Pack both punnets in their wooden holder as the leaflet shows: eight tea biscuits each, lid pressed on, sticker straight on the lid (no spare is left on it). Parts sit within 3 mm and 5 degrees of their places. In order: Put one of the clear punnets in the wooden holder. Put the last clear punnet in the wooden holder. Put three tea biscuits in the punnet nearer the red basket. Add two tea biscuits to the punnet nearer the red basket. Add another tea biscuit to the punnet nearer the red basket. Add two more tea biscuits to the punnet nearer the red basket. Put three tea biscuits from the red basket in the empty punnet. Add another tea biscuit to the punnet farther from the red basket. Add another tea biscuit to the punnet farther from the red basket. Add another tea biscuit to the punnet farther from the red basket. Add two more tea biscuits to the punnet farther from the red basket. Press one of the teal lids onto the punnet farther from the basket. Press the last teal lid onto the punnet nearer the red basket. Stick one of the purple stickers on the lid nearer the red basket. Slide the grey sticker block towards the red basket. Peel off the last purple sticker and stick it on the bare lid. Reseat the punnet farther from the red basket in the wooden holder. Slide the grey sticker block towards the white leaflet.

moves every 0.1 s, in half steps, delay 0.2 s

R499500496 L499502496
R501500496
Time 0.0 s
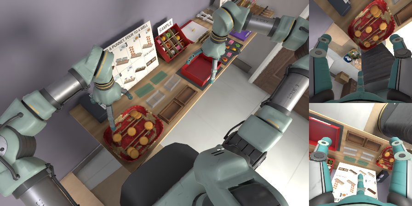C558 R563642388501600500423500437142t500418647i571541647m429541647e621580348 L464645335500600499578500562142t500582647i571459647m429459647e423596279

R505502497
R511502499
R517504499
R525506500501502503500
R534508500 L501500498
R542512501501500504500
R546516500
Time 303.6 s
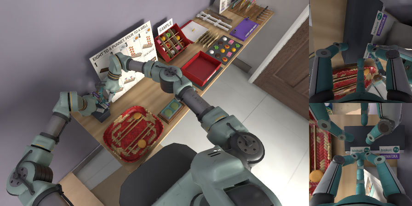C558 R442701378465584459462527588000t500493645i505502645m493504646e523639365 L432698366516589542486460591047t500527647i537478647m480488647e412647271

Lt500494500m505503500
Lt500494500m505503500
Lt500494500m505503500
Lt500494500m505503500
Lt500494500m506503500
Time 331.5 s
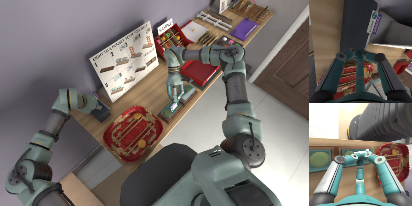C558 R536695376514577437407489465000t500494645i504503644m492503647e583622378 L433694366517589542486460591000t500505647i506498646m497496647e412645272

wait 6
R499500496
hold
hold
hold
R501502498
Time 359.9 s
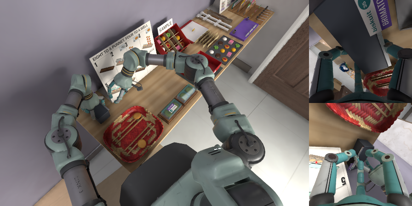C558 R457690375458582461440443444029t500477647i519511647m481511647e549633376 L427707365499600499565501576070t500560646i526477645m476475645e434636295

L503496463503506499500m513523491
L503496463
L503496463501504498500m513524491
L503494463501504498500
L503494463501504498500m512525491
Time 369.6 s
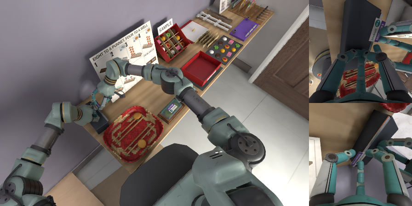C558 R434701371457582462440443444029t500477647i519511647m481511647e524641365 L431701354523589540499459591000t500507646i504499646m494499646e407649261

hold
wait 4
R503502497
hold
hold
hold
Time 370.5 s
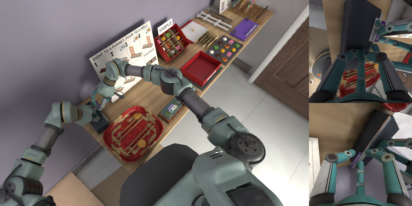C558 R434701371457582462440443444029t500477647i519511647m481511647e523642365 L431701354523589540499459591000t500507646i504499646m494499646e407649261

R502500501t500502499i498499499m502498499 L501518503
R501500503t500505500i496497500m504497500 L501522503
Rt500505499i495497498m505497498 L501526504
R499500502t500511495i487492493m514492493 L501528504
Rt500505500i496498500m504498500 L501532504
Rt500506498i493496497m507496497 L503536505
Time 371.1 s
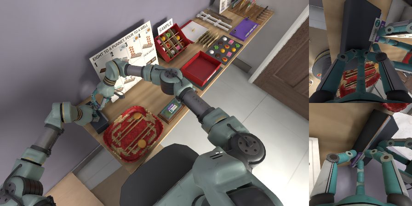C558 R434701371457582462440443444020t500482646i515509646m485509646e523642365 L431701354523589540499459591000t500508646i504499646m494499646e407649261

Rt500497503i504502504m496502504 L502538507
Rt500502501i500500502m500500502 L502542507t500473481
Rt500501502m500500503 L502544507
Rt500504501i497498501m503498501 L502546507
Rt500505500i496498500m504498500 L502546507
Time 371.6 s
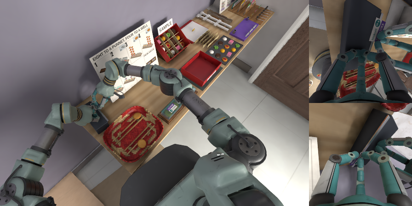C558 R434701371457582462440443444010t500486646i511506646m489506646e522642364 L431701354523588540499459591000t500508647i504499645m494500646e407649261

R501504503t500505500i496498500m505497500
R501504503500500500500t500506500i495497500m505497500
Rt500506497i493496496m507495496
Rt500516490i481488486m519488485
Rt500525482i472483474m529482473
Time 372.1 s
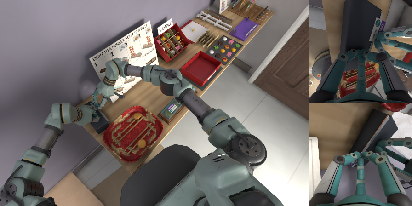C558 R434701371457582462440443444003t500491648i508505647m493505648e522642364 L431701354523588541499458591000t500508647i503500645m493500646e407649261

Rt500527480i470482471m531482470
Rt500527481i470482472m531482471
Rt500526482i471483473
R501500503
R501498503
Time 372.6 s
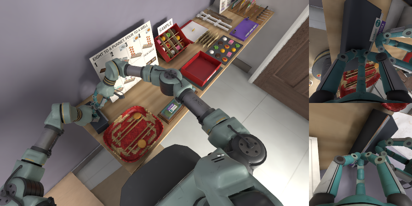C558 R434701371457582463440443444000t500493646i505503645m495503646e522642364 L431701354523588541499458591000t500508647i503500645m493500646e407649261

R501496503
R501492503
R501490503
R501488503
R501486503
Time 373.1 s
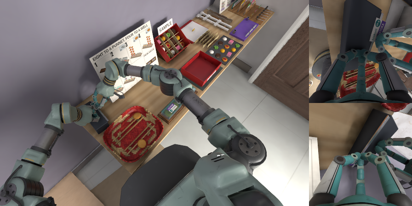C558 R434701371457582463440443444000t500493646i505503645m495503646e522641365 L431701354524588541499459591000t500508647i503500645m493500646e407649261

R503486503
R501484503
R501482504
R501480504
R501480504
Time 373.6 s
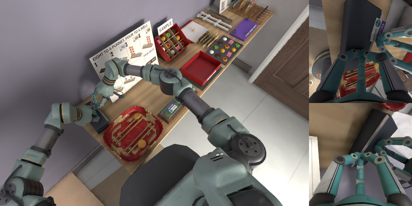C558 R434700371457582463440443444000t500492646i504503645m495502646e522641365 L431701354524588540499459591000t500508647i503500645m493500646e407649261

R501480504t500527481
hold
hold
hold
R503482505
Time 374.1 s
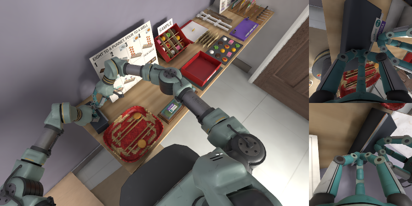C558 R433699371458583463439444444000t500491647i504503645m494501646e522640364 L431701354524588540499459591000t500508647i503500645m493500646e407649261

hold
R500480506
R500478506
R498478506
R500478506
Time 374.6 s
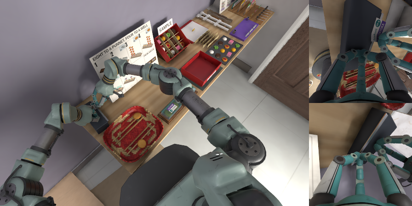C558 R433699371458583463439444444000t500491647i503503644m494501646e522640364 L431701354524588540499459591000t500508647i503500645m493500646e407649261

hold
Rm532486472
Ri474484475
R504476508t500529480
R504490506
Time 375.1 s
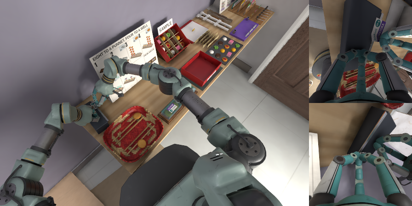C558 R433697371457582462440443444000t500491647i501503643m493498645e522639364 L431701354524588540499459591000t500508647i503500645m493500646e407649261

Ri484483481m533493474
R499508502i486483483m534493474 Li469516472
R499506502t500523483 L504546508
R501502503
R503492503
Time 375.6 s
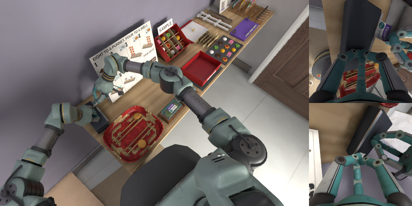C558 R433694372457582463440443444001t500495645i492504639m491492644e522638365 L431701354523588541499458591000t500508647i503500645m493500646e407649262

R504484501
R506482502 L502540507
R508480502 L502532507
R508486502 L501522504
R510484501 L501510504
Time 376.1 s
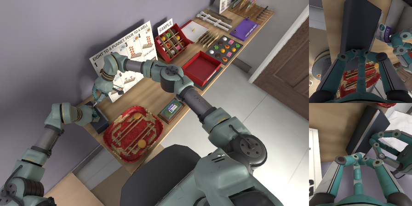C558 R434692372457582463440443444001t500496645i491505639m491492644e523636366 L431701354523588541499459591000t500508647i503500645m493500646e407649262

R515482499 L499500502
R521476494 L497490501
R528474490 L498478499
R534474486 L499468496
R536476484 L502466492i468518470
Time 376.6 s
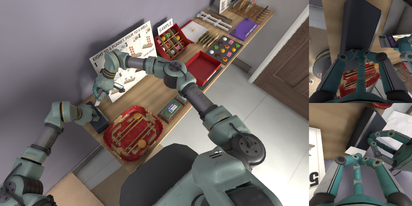C558 R436688372457582462440443444001t500496645i491505639m491492644e528633369 L431701355523589539499460592000t500508646i504498646m494499646e406648262

R534480486 L501472492
R525486489 L499482496
R517490493
hold
hold
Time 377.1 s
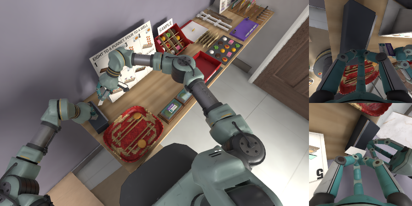C558 R441684370457582463440443444001t500496645i491505639m491492644e535630372 L430695354522589540499460591000t500508646i504499646m494499646e406645261

hold
hold
R503502497
hold
L502502501
L501502503
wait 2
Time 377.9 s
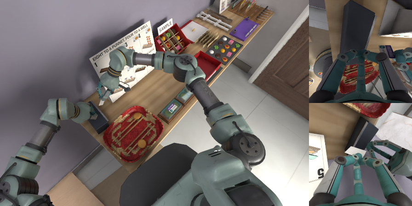C558 R442683370457582462440443444001t500496645i491505639m491492644e536630373 L430695354523589540499460592000t500508646i504499646m494499646e406645261

L502502501
hold
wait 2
R505500497502498501500
R508500494502496501500
R513500492504492501500
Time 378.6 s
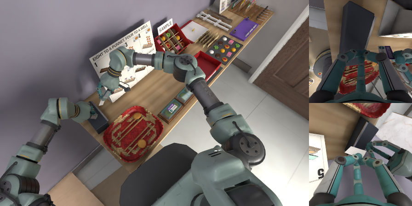C558 R442683370457582462440443444001t500496645i491505639m491492644e536630373 L430695355523589539499460592000t500508646i504499646m494499646e406645262

R520500490504490501500
R527498488505484504500
R535498488507480504500
R544496487508474507500
R552496487510470507500
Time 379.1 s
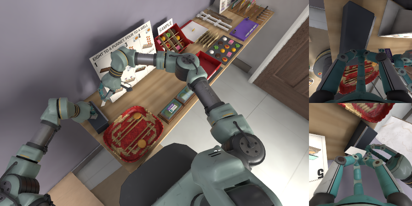C558 R445683368458582462445444439001t500496645i491505639m491492644e538629373 L430695355523589539499460592000t500508646i504499646m494499646e406645262

R562496489510464507500
R571496489512460508500
R578494493512456510500
R581494497513454511500
R586494500513454511500
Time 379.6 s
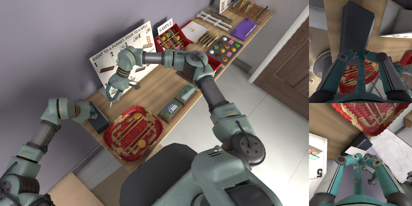C558 R457682366463583459463446424001t500496645i491505639m491492644e547628376 L430695355523589539499460592000t500508646i504499646m494499646e406645262

R589496503513452513500
R592498508511452512500
R592498513511452512500
R594500515509452511500t500515490i491483488m527499482
R594500520508452513500t500513490i493482488m526500482
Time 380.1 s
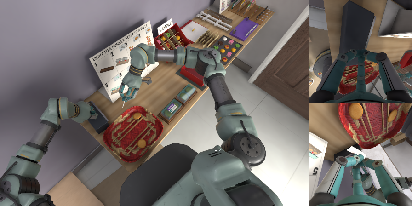C558 R474681367470584455494452413005t500503641i486506636m497486639e560627378 L430695355523589539499460592000t500508646i504499646m494499646e406645262

R595502524508452513500t500515489i491480486m528499480
R595502526508452515500t500498502i510490505m510510499
R596502529506452514500t500491506i518495510m501515505
R595504531506452514500i518495510
R595504532506452514500
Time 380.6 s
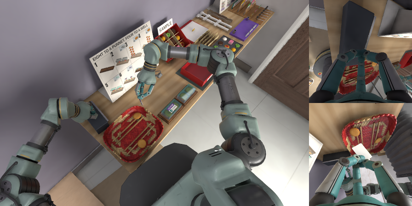C558 R495681373478585452530459414006t500504642i487507638m494488643e575625379 L430695355523589539499460592000t500508646i504499646m494499646e406645262

R594504534506452514500
R591506536503452516500
R591506538503452516500
R588508539501452515500
R586510540501452517500
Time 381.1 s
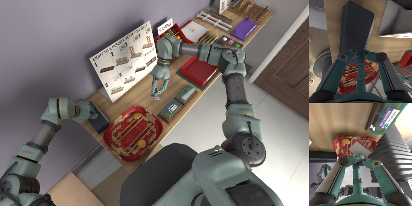C558 R511682379484584448557465426003t500501644i488506640m491490645e583624378 L430695355523589539499460592000t500508646i504499646m494499646e406645262

R584510540501452517500t500499501i511493504m510510499
R582512539501452517500t500501499i508492502m513508497
R580512538501452517500
R578514538500452519500t500502498i506491501m515507495
R578516538498452518500t500508495i500487496m521503490
